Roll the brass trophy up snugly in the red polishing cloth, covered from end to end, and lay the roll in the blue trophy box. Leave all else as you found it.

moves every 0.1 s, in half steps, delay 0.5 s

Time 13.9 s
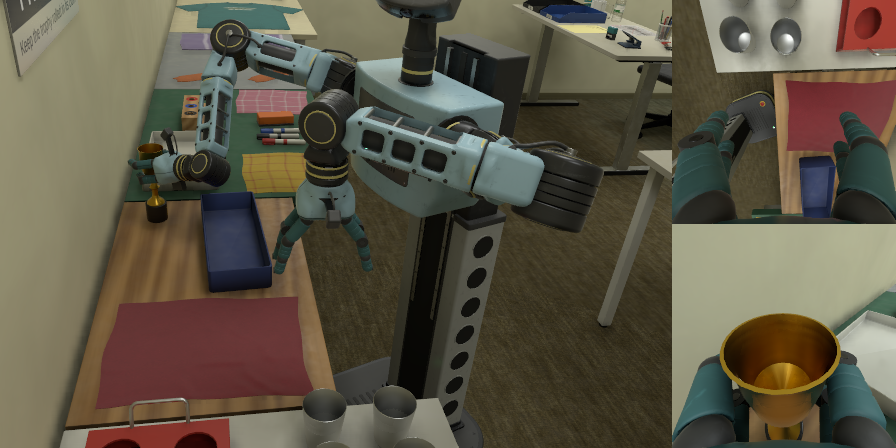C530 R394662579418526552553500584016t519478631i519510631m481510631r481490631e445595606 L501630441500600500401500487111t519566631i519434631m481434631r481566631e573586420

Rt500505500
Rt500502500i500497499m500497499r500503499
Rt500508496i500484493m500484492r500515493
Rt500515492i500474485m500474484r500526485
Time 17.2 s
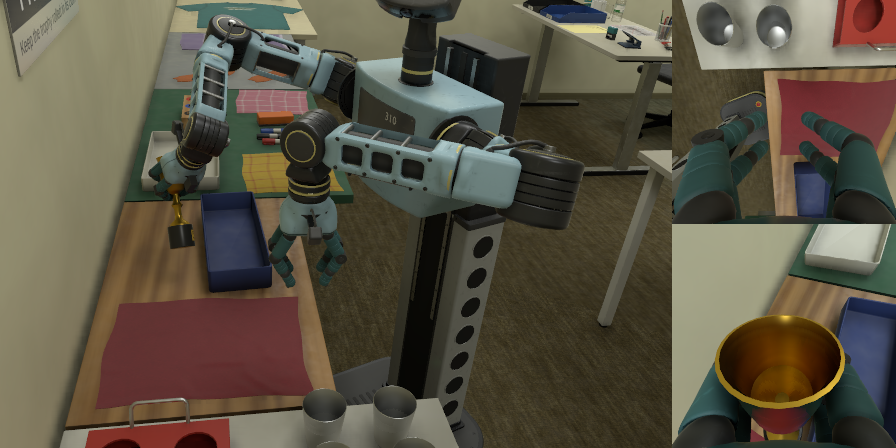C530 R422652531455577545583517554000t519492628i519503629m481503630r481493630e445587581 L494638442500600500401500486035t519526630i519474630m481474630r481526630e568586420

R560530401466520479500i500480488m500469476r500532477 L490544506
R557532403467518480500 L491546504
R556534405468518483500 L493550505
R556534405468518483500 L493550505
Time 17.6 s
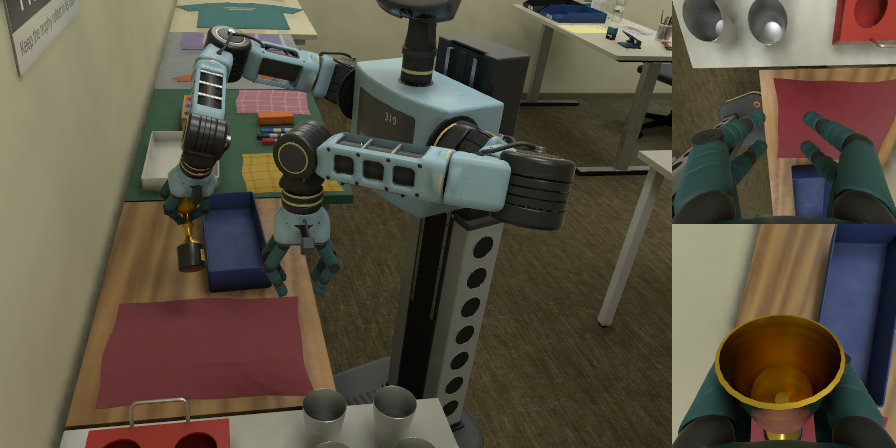C530 R433655512472590532591515538000t519492628i519504629m481503630r481493630e447590571 L492643443500600500401500486039t519528631i519473631m481473631r481527631e565586420

R557536406468518483500 L493550505e485506499
R554534411470518484500 L493548505
R550530420472516485500t500511495i500480489 L495542504
R539524435477514488500 L495534504
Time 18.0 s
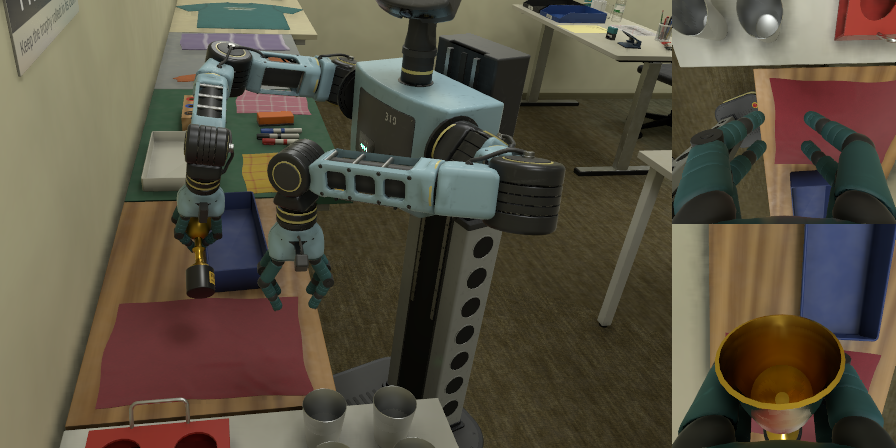C530 R442660495485597518596510526000t519492628i519504629m481503630r481493630e448596562 L490651443500600500401500486040t519528631i519472631m481472631r481528631e563588420

R529518454482510491500 L498524504
R518510471487506495500 L498514504
hold
hold
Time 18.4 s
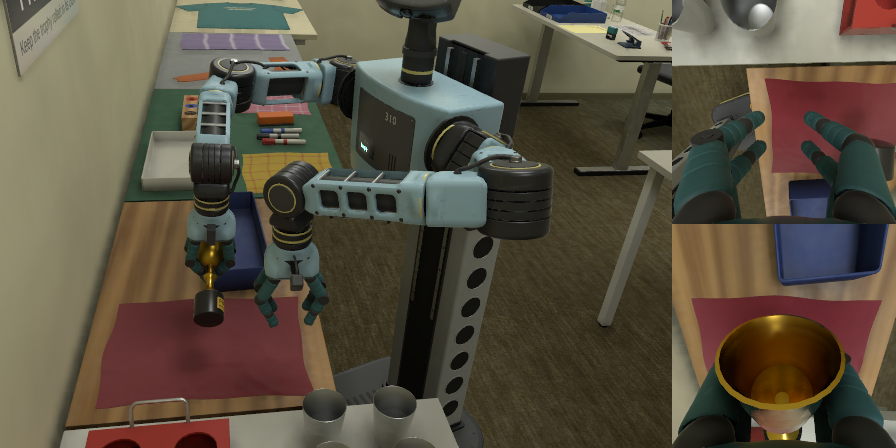C530 R453667477496600501599503514000t519492628i519504629m481503630r481493630e452603553 L489660444500600500401500486040t519528631i519472631m481472631r481528631e560590419

Rm500468475r500533476
hold
hold
R503502504 L501504503
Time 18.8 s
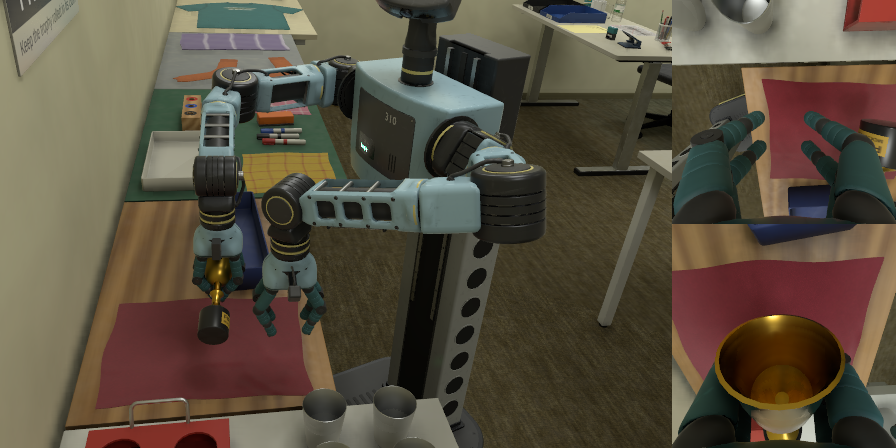C530 R456669471500600494600500509000t519492628i519504629m481503630r481493630e454605550 L488663444500600500401500486040t519528631i519472631m481472631r481528631e559591419

R503516504e501518498 L501516503e497518501
R501534503e501536498 L501534503e497536501
R501550503e501552498 L501550503e500552500
R501554503t500511496i500481490r500533475e501558498 L501554503e500558500
R501548503e501552498 L501550503e500552500
R501530503e501538498 L503534504e500536500
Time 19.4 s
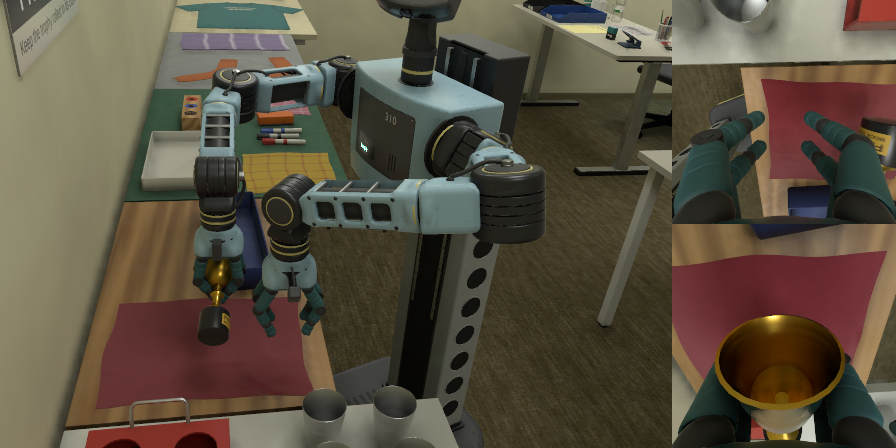C530 R457670470500600493600500509000t519492628i519504629m481503630r481493630e454606550 L488664444500600500401500486040t519528631i519472631m481472631r481528631e559591419

hold
hold
hold
R501500503
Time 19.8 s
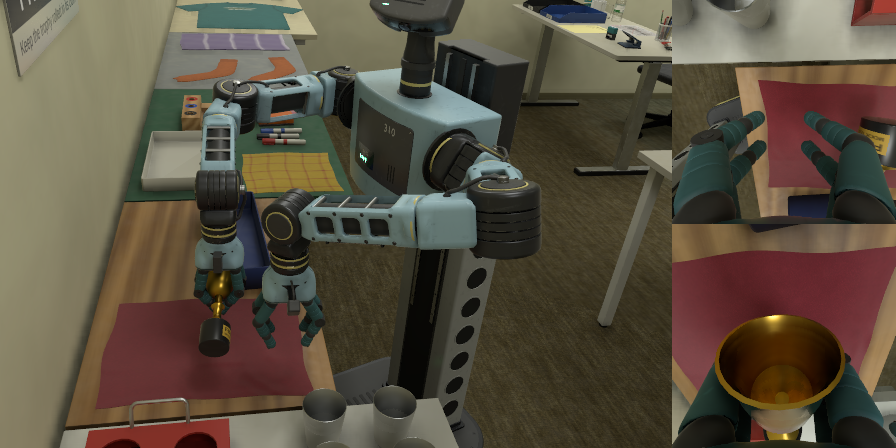C530 R457678470500600493600500509000t519492629i519504629m481503630r481493630e454615550 L488672444500600500401500486040t519528631i519472631m481472631r481528631e558600419

R501502503
R501506503
R501514503
R501524503
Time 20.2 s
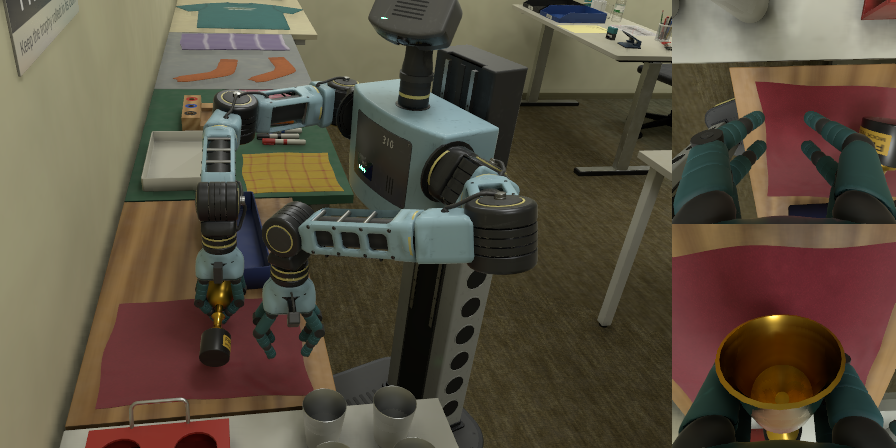C530 R457681470500600493600500509000t519492629i519504629m481503630r481493630e454617550 L488675444500600500401500486040t519528631i519472631m481472631r481528631e559602419

R501532503
R501536503t500508497i500486493m500474482r500527483
R501530503t500503499i500495498m500490495r500510495
R501522503t500499500i500501500m500501500r500499500
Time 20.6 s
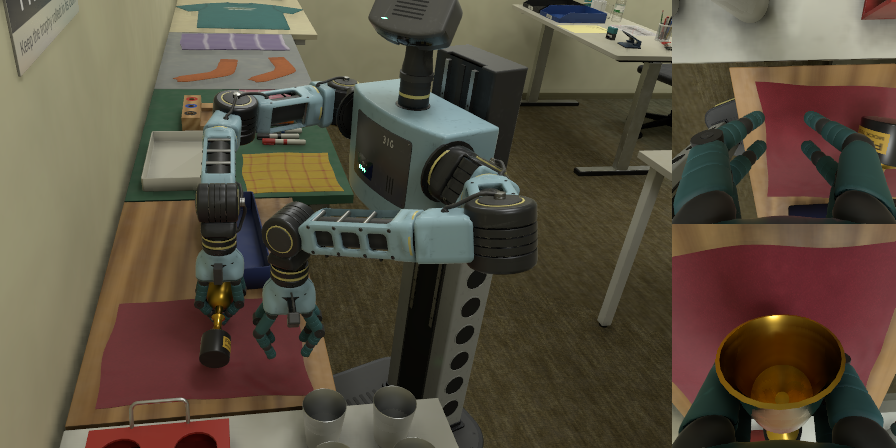C530 R457682470500600493600500509000t519492629i519504629m481503630r481493630e454617550 L488675444500600500401500486040t519528631i519472631m481472631r481528631e559602419

Rt500497500i500503500m500503500r500497500
Rt500495500i500504500m500505500r500495500
Rt500481501i500520500m500521500r500483500
Rt500465500i500536499m500532500r500472500
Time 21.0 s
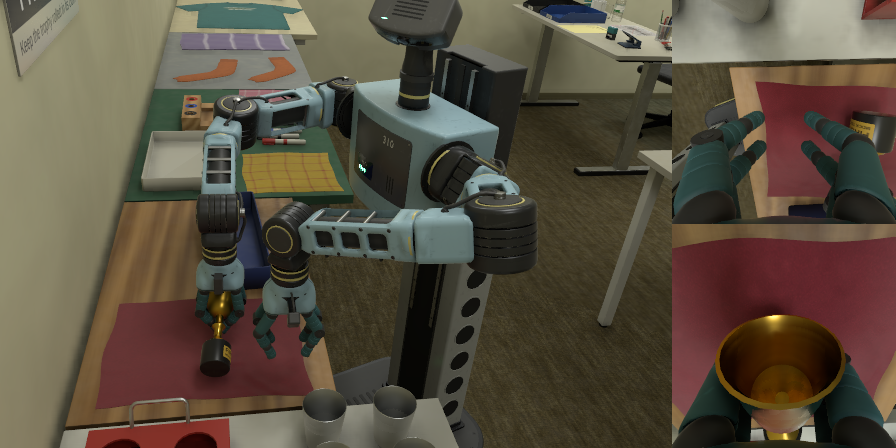C530 R456688470500600493600500509000t519492629i519504629m481503630r481493630e454620550 L488675444500600500401500486040t519528631i519472631m481472631r481528631e559602419

Rt500462498i500540497m500530500r500474500
Rt500469497i500534496r500482500
Rt500494500i500511500
R501500503t500509502i500496502
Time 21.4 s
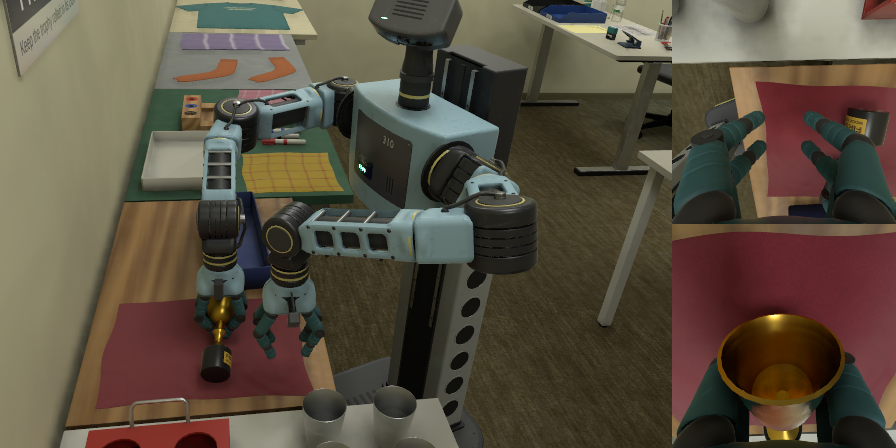C530 R457690470500600493600500509011t519484630i519512630m481510631r481487631e454621550 L488675444500600500401500486040t519528631i519472631m481472631r481528631e559602419

Rt500513502i500490503r500498500
Rt500509501i500492502
Ri500495501
hold
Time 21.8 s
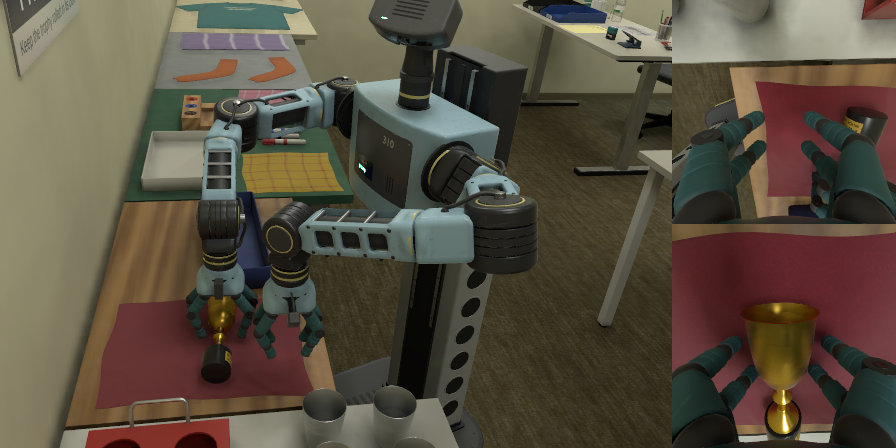C530 R456690470500600493600500509088t519446629i519551628m481538631r481462631e454621550 L488675444500600500401500486040t519528631i519472631m481472631r481528631e559602419

hold
R501490503
R501478503
R501456503
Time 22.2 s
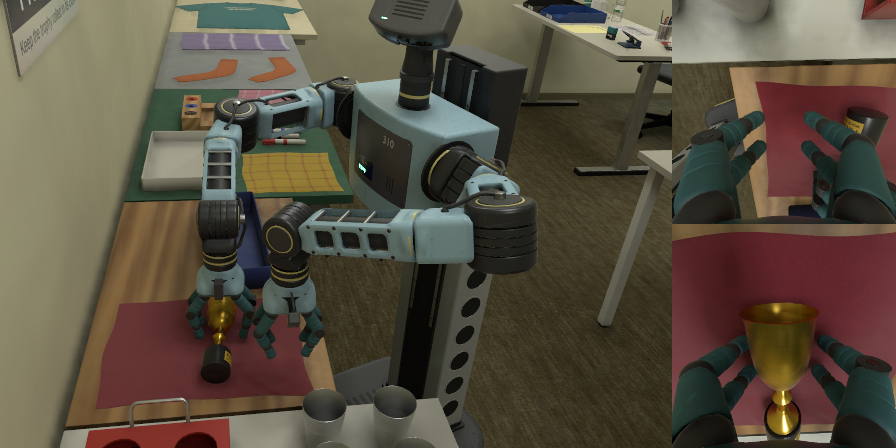C530 R456690470500600493600500509067t519459631i519542631m481539631r481460631e454621550 L488675444500600500401500486040t519528631i519472631m481472631r481528631e559602419

R503440504t500506500i500494500m500494500r500506500
R510432510501500498500t500502500i500499500m500498500r500502500
R522436519503498499500t500507500i500490499m500489499r500511499
R542452532507496499500i500496500m500496500r500504500
R561468542509494500500t500505500i500495500m500495500r500505500
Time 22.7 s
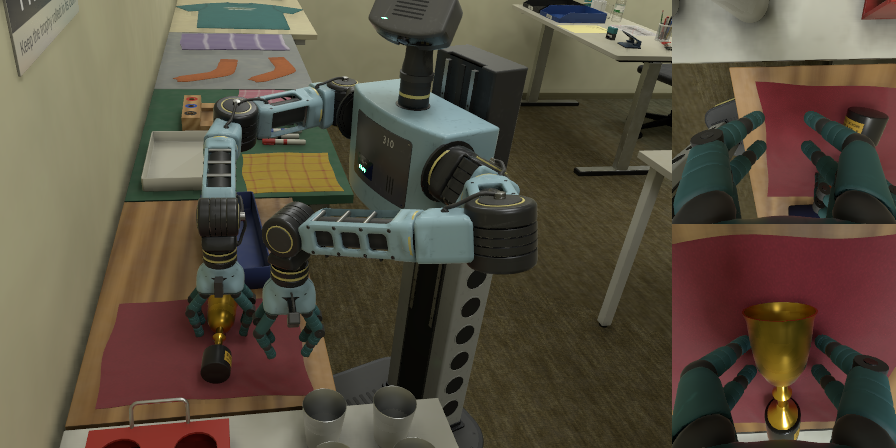C530 R456687470500600493600500509064t519460631i519540631m481539631r481460631e454620550 L488675444500600500401500486040t519528631i519472631m481472631r481528631e559602419

R575488551511494501500t500505500i500495500m500496500r500505500 L502504501
R579504556509494500500t500502500i500498500m500499500r500502500 L502510501
R577520555t500509498i500486497m500486497r500514497 L502520501
R572530552504496500500t500502500i500497500m500498500r500502500 L502526501
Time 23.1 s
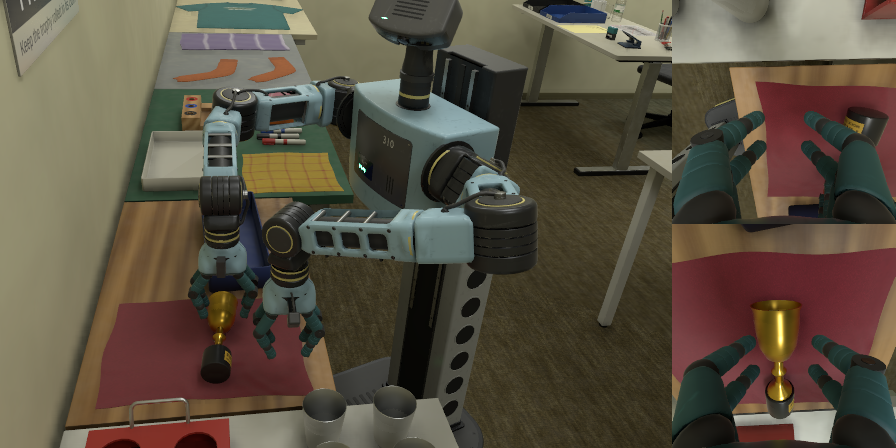C530 R459677472501600494600500510051t519466631i519533631m481532631r481467631e453615552 L488675444500600500401500486040t519528631i519472631m481472631r481528631e559602419

R561534547t500508499i500488498m500488498r500512498 L502528501500498500500
R553532540t500498501i500504501m500504501r500496501 L502528501
R540524531m500504501 L502522501
R527518521i500506501 L500514500
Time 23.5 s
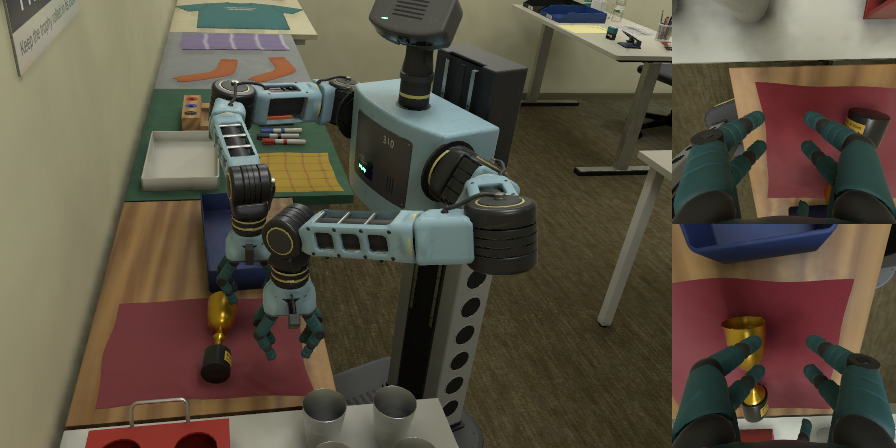C530 R472676481500600498599500513042t519471631i519529631m481529630r481472631e451612555 L489677444500600500401500486040t519528631i519472631m481472631r481528631e558603419

R514510512501500498500 L499506502
R508504506
hold
hold
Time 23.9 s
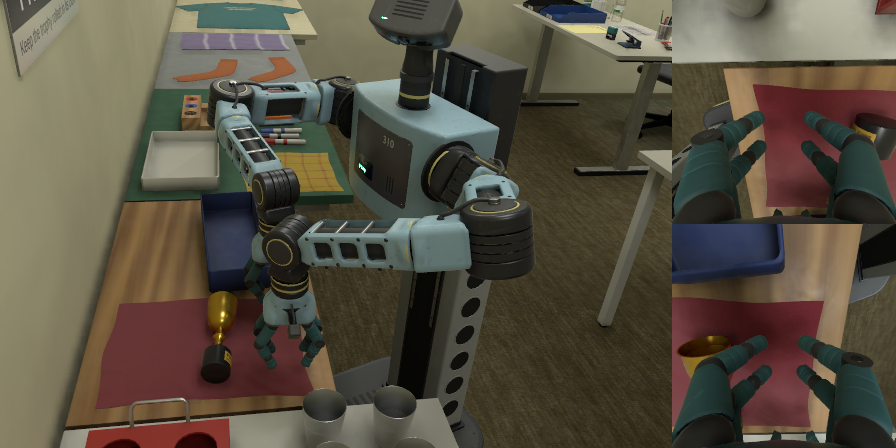C530 R480681487499600499599501514033t519475630i519523630m481523630r481477630e450613556 L489681444500600500401500486040t519528631i519472631m481472631r481528631e558604419

hold
R501506503 L501504503
R501514503 L501514503
R501528503 L504528502
R500538504 L504538502e496524495
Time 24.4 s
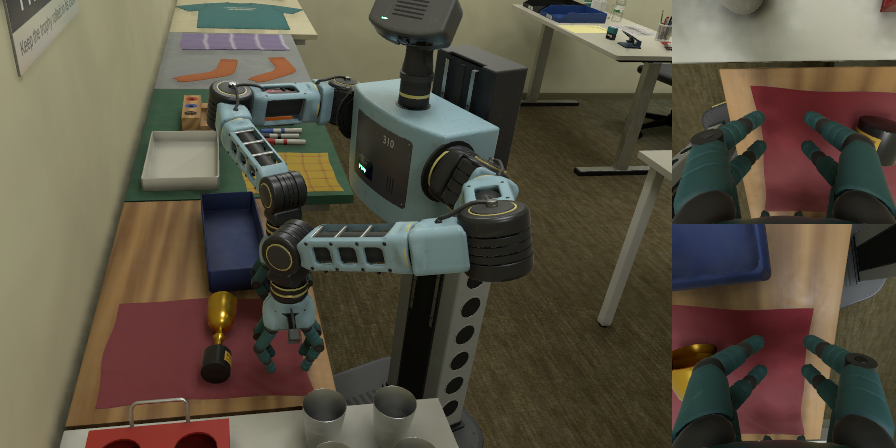C530 R483683489500600500599500514039t519472631i519528631m481528631r481472631e450614557 L488683444500600500401500486040t519528631i519472631m481472631r481528631e557605419

R500540504 L504538502e493528496
R503534504t500505500i500495500m500495500r500504500 L503534504t500494500i500505500m500505500r500495500
R503524504 L503524504
R503514504r500504500 L504514502
R507506504t500505500i500496500m500496500r500504500 L507506504t500494500i500505500m500505500r500495500
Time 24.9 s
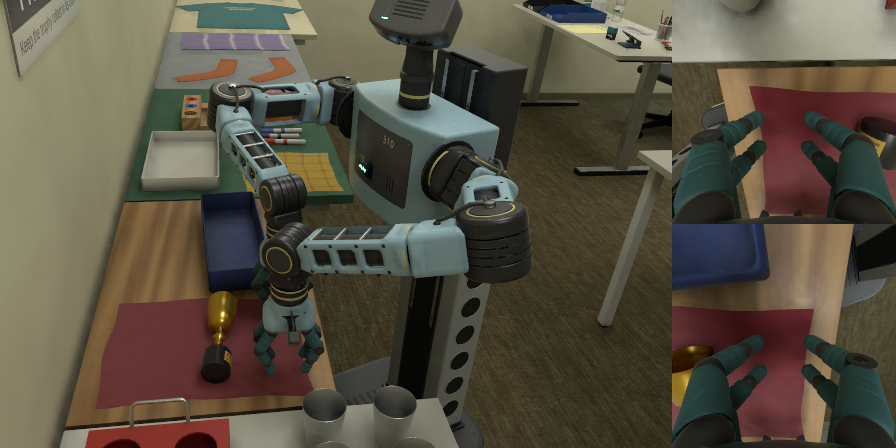C530 R483685489500600500599500514040t519472631i519528631m481528631r481472631e450615557 L489685444500600500401500486040t519528631i519472631m481472631r481528631e557605419

R510506503i500496500m500496500r500504500 L510506503i500505500m500505500r500495500
R510506503t500504500i500496500m500496500r500504500 L510506503t500494500r500495500
R512506504t500504500i500496500m500496500r500504500 L512506502t500494500i500504500m500504500r500495500
R512506504t500504500i500496500m500496500r500504500 L512506502t500495500i500504500m500504500r500495500
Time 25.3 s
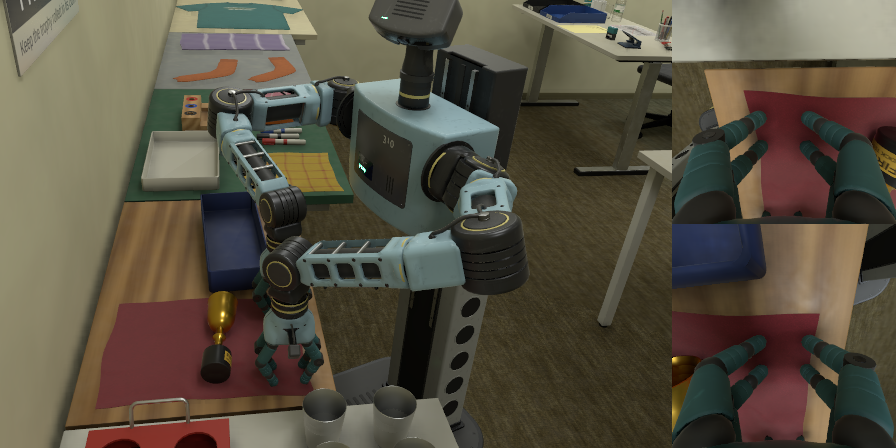C530 R483691489500600500599500514034t519475631i519525631m481525631r481475631e450618556 L489691444500600500401500486033t519524631i519475631m481475631r481525631e556609418

R512506504t500504500m500496500r500504500 L512504502t500495500i500504500m500504500r500495500
R512506504t500504501i500497501m500497501r500504501 L514504503t500495500i500504500m500504500r500495500
R513506505t500504501i500497501m500497501r500504501 L514504503t500495500i500504500r500496500
R514506503t500504500i500497501m500497501r500504500 L514504503t500495500i500504501m500503501r500496500
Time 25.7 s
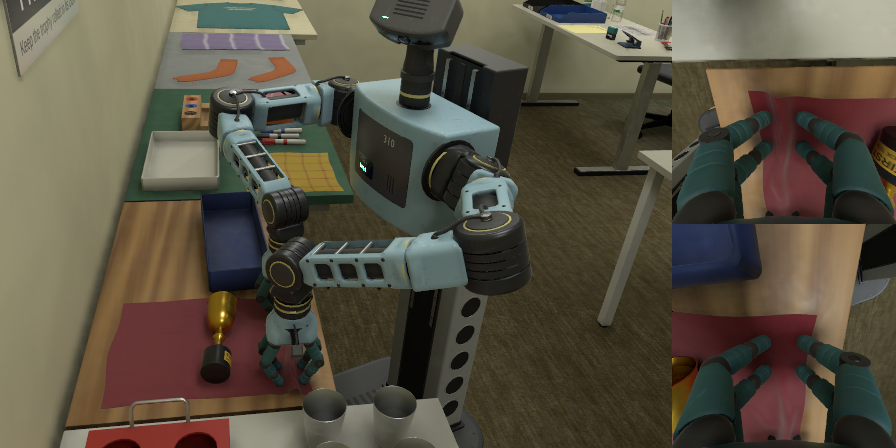C530 R484691489500600500599500514025t519479631i519521631m481521631r481479631e450618556 L490691444500600500401500486023t519519631i519480631m481480631r481520631e557609418

R514506503t500505500i500496501m500496501r500505500 L514504503t500495500i500503501m500503501r500496500
R514506503t500505500i500496500m500496500r500505500 L514504503t500495500i500504500m500503500r500496500
R513506505t500505500i500496500m500496500r500505500 L514504503t500495500i500504500m500504500r500496500
R513506505t500505500i500496500m500496500r500505500 L514504503t500495500i500504500m500504500r500496500
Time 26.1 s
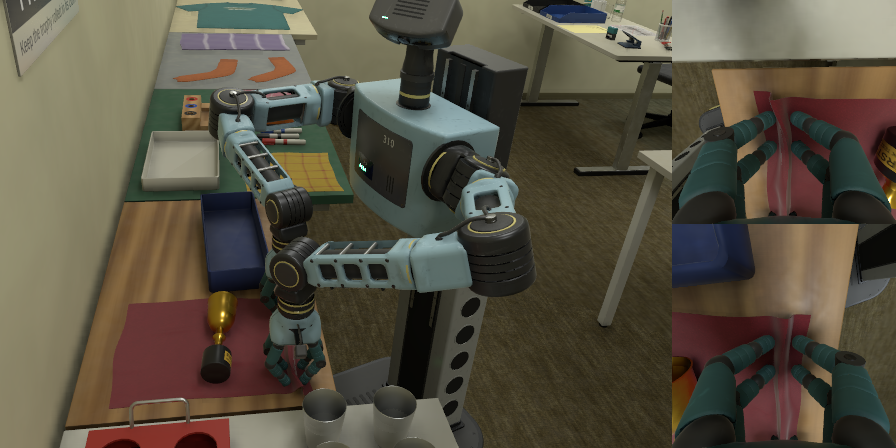C530 R485691489500600500599500514016t519483631i519516630m481515630r481483631e451618555 L491691444499600500401499486012t519513631i519485630m481485630r481515631e558610418

R512506504t500505500i500497501r500504500 L512506502t500500499r500496501
R510506503t500504500i500497501m500497501r500504500 L511506501t500501499i500505500m500504500r500496500
Rt500499500i500496500m500496500r500505500 Li500505500m500505500r500495500
Ri500495500m500495500r500506500 Lt500499500i500505500r500499500
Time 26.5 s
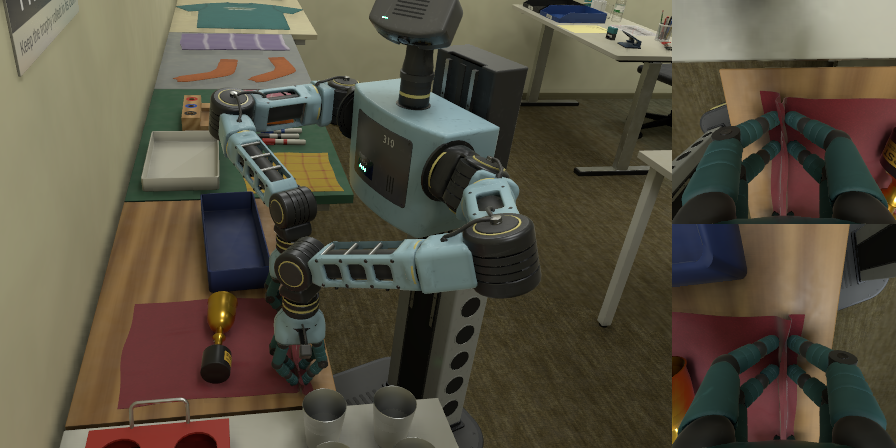C530 R487691489500600500599500514005t519488631i519510630m481510631r481488631e451618554 L493691444499600500401499486001t519508631i519490631m481490631r481511631e560610417

Rt500500499i500494499m500494499r500502499 Lt500499500i500506500m500506500
Ri500494500m500498500 Li500506499m500505499
Rt500510496i500489494m500488494r500514494 Lt500494497i500508496m500508496r500490496
Rt500518491i500479486m500477486r500526486 Lt500489495i500513493m500514493r500483493
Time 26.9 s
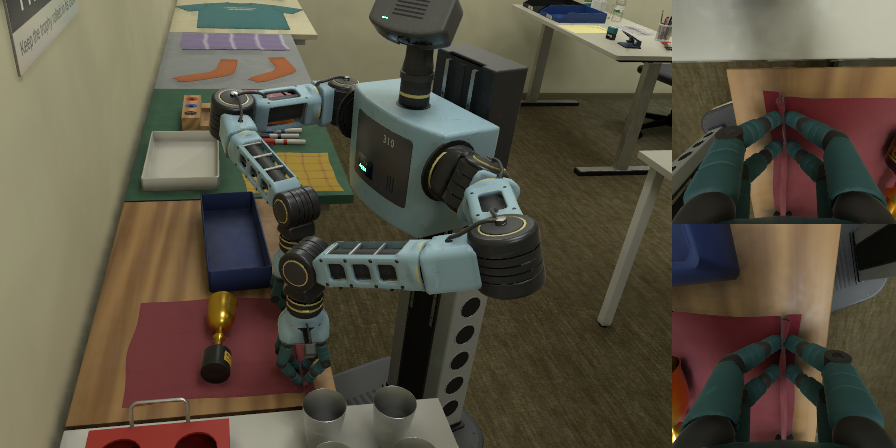C530 R488691490500600500599500514000t519492632i519507631m481508631r481490631e451618554 L495691445499600500401499486000t519508631i519492631m481491631r481508632e562610417

Rt500524487i500471478m500469478r500535478 Lt500486494i500518490m500518490r500479490
Ri500471479
Rr500533479
hold
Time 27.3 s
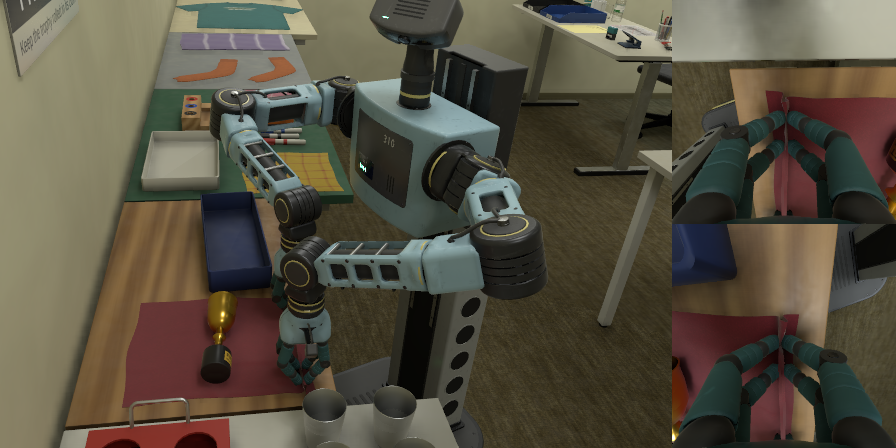C530 R489691490500600499599500514000t519489632i519504632m481506632r481489632e451618554 L495690445500600500401500485000t519511632i519495632m481494632r481510632e562610417

hold
hold
hold
hold
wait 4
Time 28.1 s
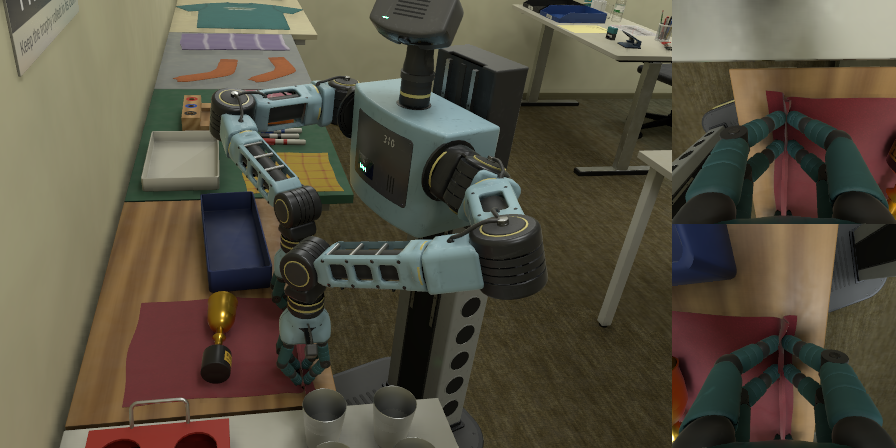C530 R489691490500600499599500514000t518491631i519505631m481505631r481490631e451618554 L495691445500600500401500485000t519510632i519495632m481493632r481509632e562610417

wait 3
R496500503 L497500501
R490490502t500521489 L489490499
R478472499 L479472498
R467452498 L465452497
R455440499 L456438497
R447438497 L447436497
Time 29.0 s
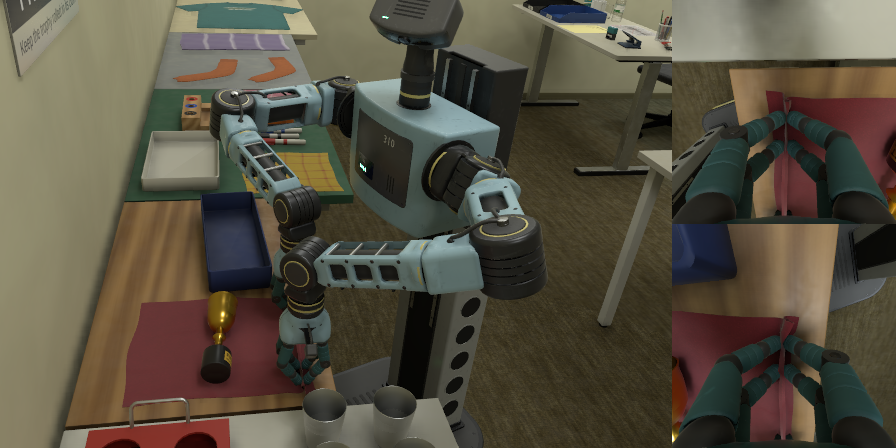C530 R489691490500600499599500514000t518491630i519505631m481505631r481491631e451618554 L495691445500600500401500485000t519510632i519495632m481493632r481509632e562610417

R437444495 L438444494
R427450492 L427450492
R419456490 L419456490e434476521
R416462491 L414460490
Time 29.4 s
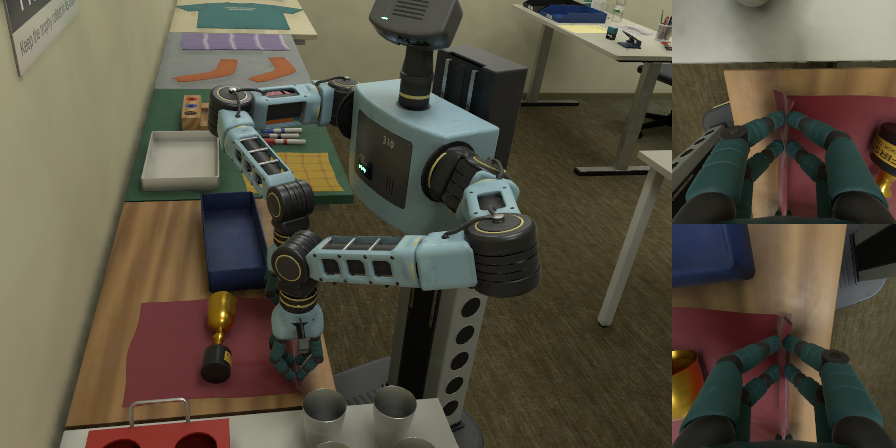C530 R484685489500600500599500514000t518491631i519505631m481506631r481491631e450615556 L490685444500600500401500486000t519510632i519495632m481493632r481509632e559608418

R416472491 L414470490
R418480492 L414480490
R420494493 L414494490
R422504492 L414504490
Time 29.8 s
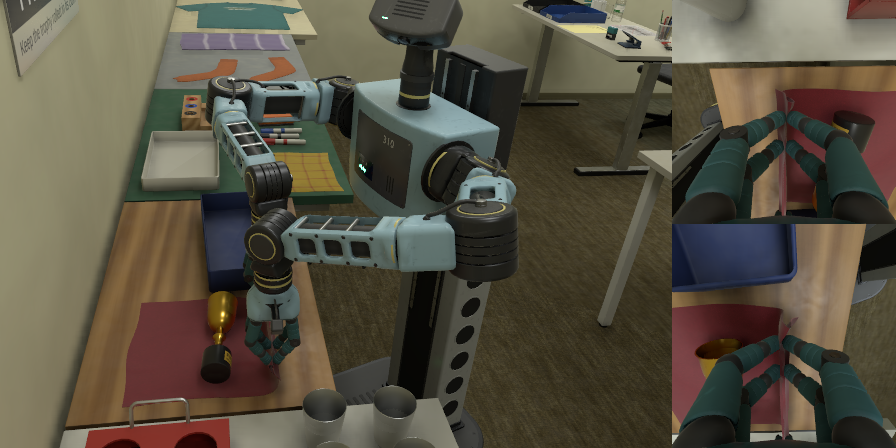C530 R474677488500600500599500514000t518491631i519505631m481506631r481491631e449613559 L481677442500600500401501486000t519510632i519495632m481493632r481509632e553605419

R430516494 L422516490
R439524495 L431522493
R450532496 L445530493
R459538496 L455538494
